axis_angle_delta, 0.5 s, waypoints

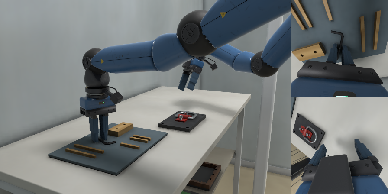R 585 -392 934, 21 42 -89, 63 -75 -20, 94. L 697 115 863, 0 0 -100, 49 87 0, 19. Camera 240 760 1159, 42 -88 -22, -91 -43 0

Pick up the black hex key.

left position: 0.1 0.1 -0.1; gripper: 1.4
